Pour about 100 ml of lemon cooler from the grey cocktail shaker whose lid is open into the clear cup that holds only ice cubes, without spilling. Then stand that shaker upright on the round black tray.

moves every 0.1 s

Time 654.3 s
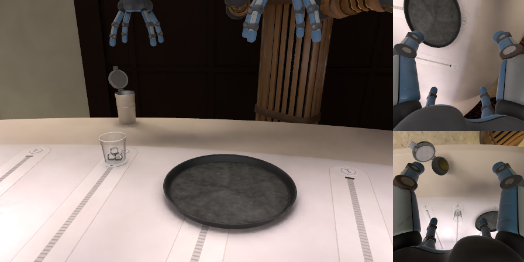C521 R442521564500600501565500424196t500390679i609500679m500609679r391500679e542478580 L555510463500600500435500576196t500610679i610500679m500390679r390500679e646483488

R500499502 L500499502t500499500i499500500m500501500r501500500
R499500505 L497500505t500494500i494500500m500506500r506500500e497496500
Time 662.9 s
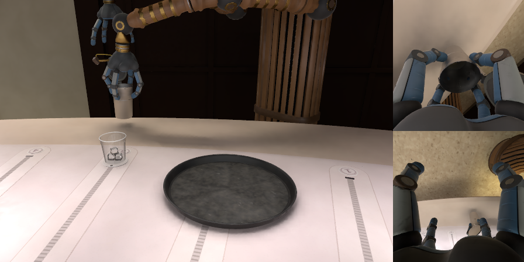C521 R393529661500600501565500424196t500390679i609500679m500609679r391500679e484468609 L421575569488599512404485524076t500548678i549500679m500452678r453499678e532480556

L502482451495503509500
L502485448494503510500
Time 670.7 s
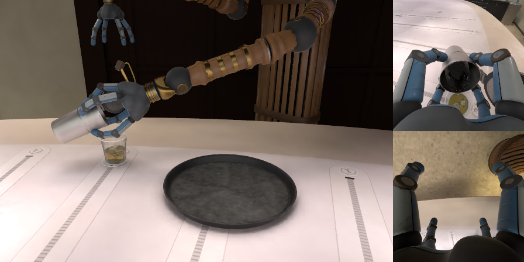C521 R393529660500600501565500424196t500390679i609500679m500609679r391500679e483468609 L421569466408537488464429561076t500548678i549500678m500453678r453500678e584513503

L499492502503500489500
L499492501503500490500
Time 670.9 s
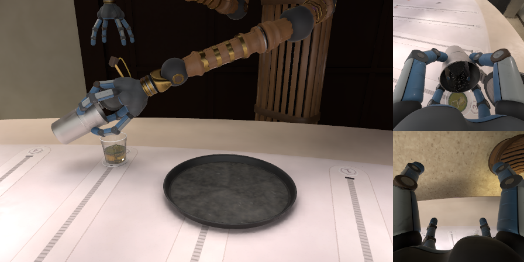C521 R393528660500600501565500424196t500390679i609500679m500609679r391500679e483468609 L421568466411545489458431559076t500548678i549500678m500453678r453500678e580505503

L500493501503500490500
L500493501502500492500
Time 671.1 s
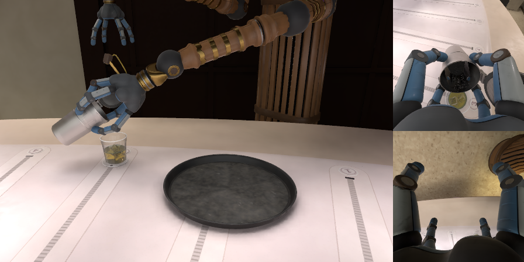C521 R393528660500600501565500424196t500390679i609500679m500609679r391500679e483468609 L420568466415552490453433558076t500548678i549500678m500453678r453500678e577501504

L501495502501500495500
hold
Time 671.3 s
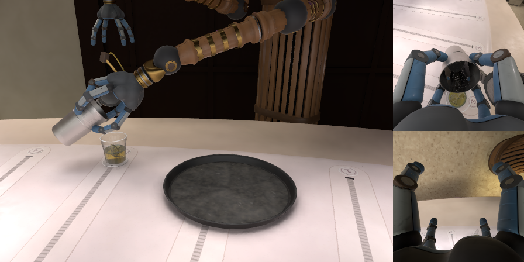C521 R393529660500600501565500424196t500390679i609500679m500609679r391500679e483468609 L420567465416554491451434557076t500548678i549500678m500453678r453500678e575499505

L502497502500500499500
Lt500471489i457498479r538508482
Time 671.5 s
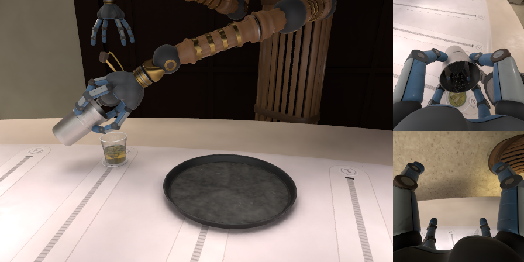C521 R393528660500600501565500424196t500390679i609500679m500609679r391500679e483468609 L420567466417555491450435557076t500548678i549500678m500453678r453500678e575498505

hold
hold
